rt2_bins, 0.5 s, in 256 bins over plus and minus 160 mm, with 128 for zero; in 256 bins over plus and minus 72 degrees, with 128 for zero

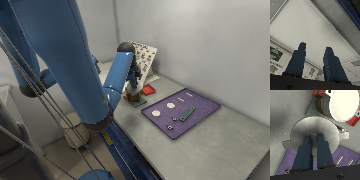R 450 -2 191, 29 16 -94, 79 51 33, 13. L 398 331 190, 39 14 -91, -44 89 -6, 35. Base. Camera -2 -529 580, 56 65 -52, 73 -68 -6

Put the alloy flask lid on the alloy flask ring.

0 135 182 115 121 151 81 255 128 128 128 128 128 128 161 128 128 128
